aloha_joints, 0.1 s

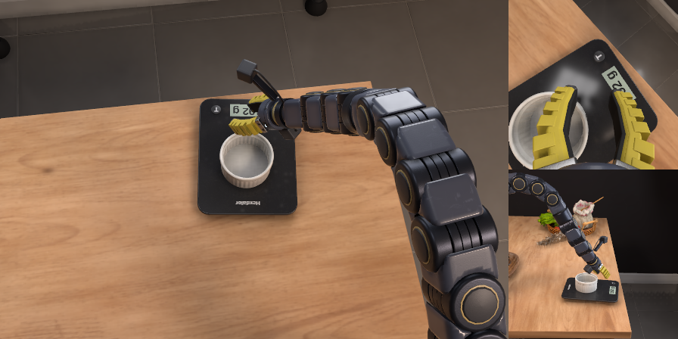R joints -4 19 -2 23 96 9 54, 527 151 94, 42 47 -77, 70 -71 -5, 33. Camera 67 256 1015, 37 -10 -93, -14 -99 5
[-0.075, 0.339, -0.027, 0.405, 1.682, 0.152, 0.941, 0.37]

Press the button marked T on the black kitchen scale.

[0.005, 0.386, -0.116, 0.330, 1.466, 0.174, 1.190, 0.18]
